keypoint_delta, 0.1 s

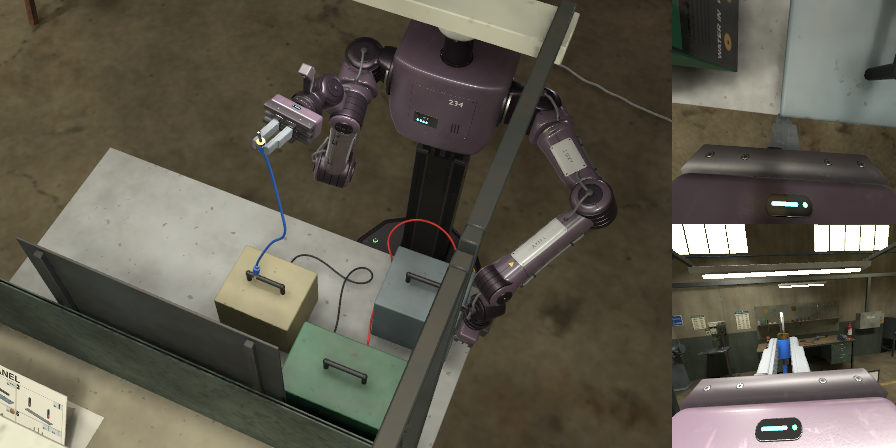R -131 1187 925, -53 -21 -82, -84 0 55, 17. L 324 1862 836, -18 98 8, 37 0 93, 0. Base. Camera 2046, 0 85 53, 100 0 0

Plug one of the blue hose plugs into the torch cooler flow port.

R500500500486499510514499492 L486499506490497508487496500 B500500500
